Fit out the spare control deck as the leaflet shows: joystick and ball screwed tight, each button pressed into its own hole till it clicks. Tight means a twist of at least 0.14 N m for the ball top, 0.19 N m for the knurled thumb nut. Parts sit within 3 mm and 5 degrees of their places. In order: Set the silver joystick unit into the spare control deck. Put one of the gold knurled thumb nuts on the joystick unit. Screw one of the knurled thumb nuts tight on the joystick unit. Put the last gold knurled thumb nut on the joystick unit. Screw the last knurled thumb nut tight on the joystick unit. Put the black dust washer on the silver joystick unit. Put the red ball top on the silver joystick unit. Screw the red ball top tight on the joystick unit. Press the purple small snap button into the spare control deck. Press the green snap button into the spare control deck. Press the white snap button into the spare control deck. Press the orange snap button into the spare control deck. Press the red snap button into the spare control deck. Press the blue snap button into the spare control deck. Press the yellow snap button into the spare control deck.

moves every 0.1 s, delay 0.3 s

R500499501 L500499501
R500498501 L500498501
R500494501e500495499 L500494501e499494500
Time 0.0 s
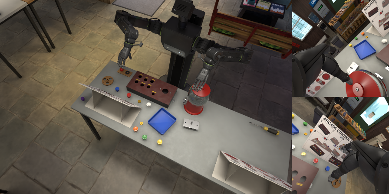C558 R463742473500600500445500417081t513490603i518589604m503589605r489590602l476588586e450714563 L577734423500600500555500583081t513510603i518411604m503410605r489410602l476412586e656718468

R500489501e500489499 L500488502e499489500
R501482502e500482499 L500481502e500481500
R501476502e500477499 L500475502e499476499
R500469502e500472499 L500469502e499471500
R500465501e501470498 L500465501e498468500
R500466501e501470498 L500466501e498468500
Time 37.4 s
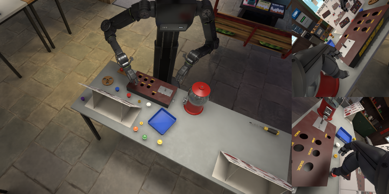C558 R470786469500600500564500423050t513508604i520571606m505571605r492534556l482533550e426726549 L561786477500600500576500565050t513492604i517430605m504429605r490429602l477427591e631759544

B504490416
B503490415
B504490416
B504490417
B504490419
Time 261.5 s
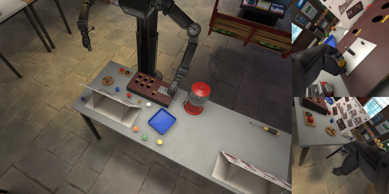C558 R373786559500600500521500402050t513508604i520571606m505571605r492534556l482533550e372726653 L545806455499600499562501578022t512479604i520444606m505444605r492466555l482468550e581715526

L500499501500532500500t501487496i499509497m500508496r500500499l500499499
L500499501500534501500t503476491i498515495m500514494r500500497l501500498e482518491
L500499502500534501500t503470487i497518493m500516492
L500499502499535501500t501472488l501500498
L500499502500535500500m499514493r500500498l501500498
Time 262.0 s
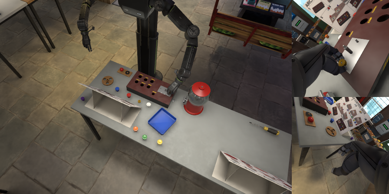C558 R374786559500600500521500402050t513508604i520571606m505571605r492534556l482533550e372726653 L546806455499600499582501557018t513476604i520445605m505446605r492466555l482467550e579720527

L500499503500529500500t496472487m499513494r500500498
L500499504500519500500r500500498l500500498
hold
Lt497473488i498520493m501510495r500500498l500500498
L500498503
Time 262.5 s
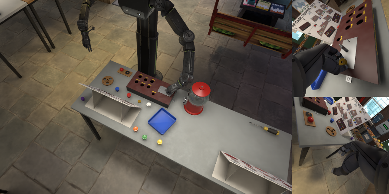C558 R374786558500600500521500402050t513508604i520571606m505571605r492534556l482533550e372726653 L546806454498600500598502518015t516475604i519444606m504450604r492466551l483467547e570726521

Lt497473488i498518493m501513494r500499498l500499498
Lt498474489i497516494m500513494
Lt498487496i498508498m500506498l500499500
Lt500499500i500499500m499500500r500501501l500501501
Lt500501500m500499500l500501501
Lt500501500i500498500m500498500
L500499502500500499500t500501500i500498500m501498500
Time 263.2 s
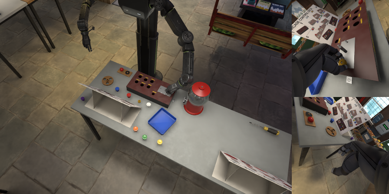C558 R374786558500600500521500402050t513508604i520571606m505571605r492534556l482533550e372726653 L546806455497600500599503513016t516476604i520445606m504448605r492466548l482466544e568727520

Lt500503500i500497500m501497500
Lt499506500i500495500m501493500r500500503l500500502
Lt498505500m501493500l500500503
Lt498503500m501496500
Lt498501500r500500502
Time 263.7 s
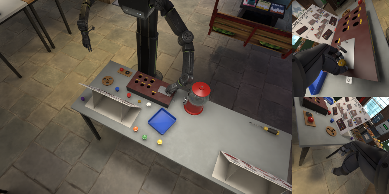C558 R374786559500600500521500402050t513508604i520571606m505571605r492534556l482533550e372726653 L546806455498600500599502513024t516479604i520442606m504443605r492467549l482467545e568727520

L501496500l500500501
L500490501r500500502l500500501
L500480501l500500501
L500470502l501500501
L497466499500498500500r499499501l501500502
L492467495500495500500
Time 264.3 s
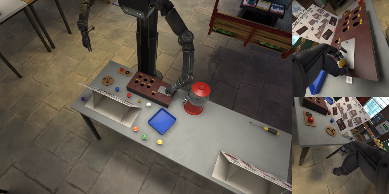C558 R373786559500600500521500402050t513508604i520571606m505571605r492534556l482533550e372726653 L546805455498600500599502513032t513483604i520438606m505438605r492467554l482467548e569726520

L481473486500491501500t499501500i500499500m500499500l500500501
L469482477500488501500i500500499m500500499
L458491468500485501500t500502500i500498500m500498500
L450499462500484500500t500501500i500499500m500499500e464511477
L443504462500482500500t500503500i500497500m500498500e459512476
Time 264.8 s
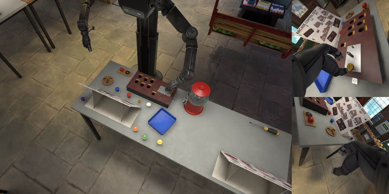C558 R374786559500600500521500402050t513508604i520571606m505571605r492534556l482533550e372726653 L544794453499600500599501517033t513483604i520438606m505438605r491466555l482467550e575720521

L438508467499481500500t500501500i499500500m500499500
L434510477499481500500t500503500i500497500m500497500
L431511489499481500500t500501500i500499500m500499500
L430511501499481500500t500502500i500498500m500498500
L430511511499481500500
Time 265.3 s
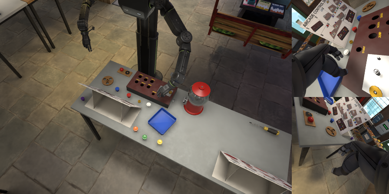C558 R373786558500600500521500402050t513508604i520571606m505571605r492534556l482533550e372726653 L526793440498600500593501537037t512486604i520436605m505436605r491466555l482468550e563724513

L433513518499482500500
L438516520498483501500
L448520519499485501500
L460525515499487501500
L474525510500490501500
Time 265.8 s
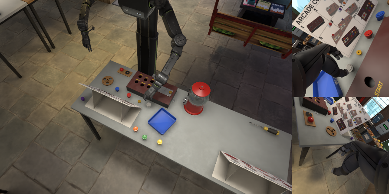C558 R373786559500600500521500402050t513508604i520571606m505571605r492534556l482533550e372726653 L500798439500600500581500559041t512487604i520434605m505433605r491466555l482468550e554727510

L485522506499493501500e483510501
L493515503e488506500
L498509501499497500500
L500504500
L501502500500499500500
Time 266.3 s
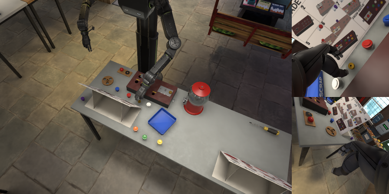C558 R373786559500600500521500402050t513508604i520571606m505571605r492534556l482533550e372726653 L484807443499600499570501572041t512488604i520434605m505433605r491466555l482468550e546733511

hold
hold
hold
L500500501
L500505501
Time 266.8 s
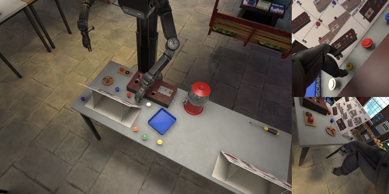C558 R373786559500600500521500402050t513508604i520571606m505571605r492534556l482533550e372726653 L484809443499600499568502573041t512488604i520434605m505433605r491466555l482468550e545733511

L500510500
L500517500
L500520500
L500521500
L500519501
L500515501
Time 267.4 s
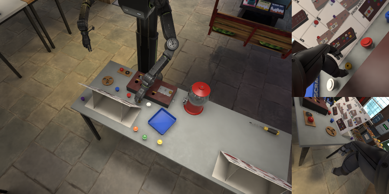C558 R373786559500600500521500402050t513508604i520571606m505571605r492534556l482533550e372726653 L483812443499600499568502573041t512488604i520434605m505433605r491466555l482468550e543734511

L500511501t500497500i500503500m500503500
L500508501t500494500i500505500m500505500
Lt500495500i500505500
L501503500t500496500i500505500m500505500
Lt500496500i500505500m500505500
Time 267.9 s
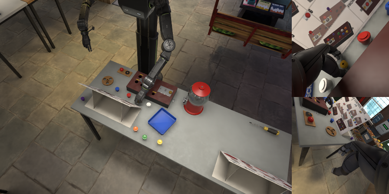C558 R373786559500600500521500402050t513508604i520571606m505571605r492534556l482533550e372726653 L483819443499600499568502573040t512487604i520434605m505434605r491466555l482468550e537737512

Lt500496500i500505500m500505500
Lt500496500i500505500m500505500
Lt500496500i500505500m500505500
Lt500496500i500506500m500505500
Lt500499500i500502500m500501500
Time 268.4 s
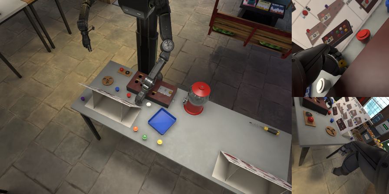C558 R373786559500600500521500402050t513508604i520571606m505571605r492534556l482533550e372726653 L483821443499600499568502573025t513480604i520443605m505442605r491466555l482468550e535738512

Lt500495499i500502499m500501499
Lt501490497i499504498m500503498r500500498l500500498
Lt501487496i499505498m500505498l501500498
Li499506498r500500498
L501496501i499507498m500506498r500500498l501499498
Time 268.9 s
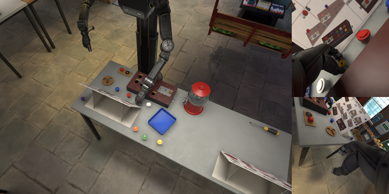C558 R373786559500600500521500402050t513508604i520571606m505571605r492534556l482533550e372726653 L483821443499600499568502573020t512479605i520446606m505445605r491466555l482468550e535738512

L501492501r500500498
L501484501r500500498l500500498
L501478502500499500500
L501474501500496500500r500500498l500500498
L501472502500492500500
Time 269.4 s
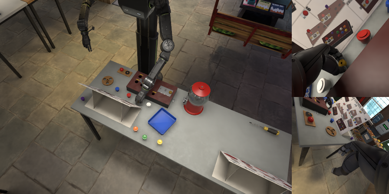C558 R373786559500600500521500402050t513508604i520571606m505571605r492534556l482533550e372726653 L483820443499600499568502573018t513477604i520447605m505446605r491466552l483467547e536738512

L503469503500486500500
L507465504500482500500r500499498l500499498
L514462507500478500500
L521460510500476501500
L529465514499475501500
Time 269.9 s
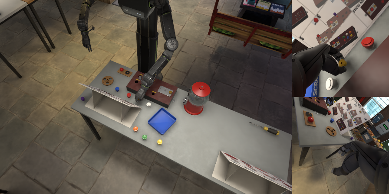C558 R373786559500600500521500402050t513508604i520571606m505571605r492534556l482533550e372726653 L483811443499600499563501578018t513477604i520447605m505446605r492466550l482467545e543735511

L535472517499474501500r500499499l500499499e535491512
L538481520500474500500
L540489521500474500500
L542495523500474500500
L544499524500474500500
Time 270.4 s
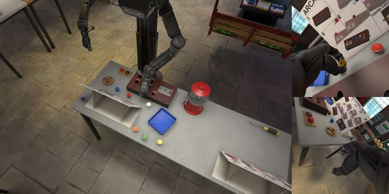C558 R373786559500600500521500402050t513508604i520571606m505571605r492534556l482533550e372726653 L491798447499600498536502593018t513477604i520447605m505446605r492465548l482466543e556733515

L541502522501477500500
L536504518501481500500
L526506513501486499500
L517507508501490499500
hold
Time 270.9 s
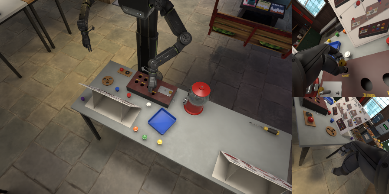C558 R373786559500600500521500402050t513508604i520571606m505571605r492534556l482533550e372726653 L506795455499600497503503600018t513477604i520447605m505446605r492464547l482465542e568730522

L504503502500497500500
hold
hold
Lt502489497r500499499
hold
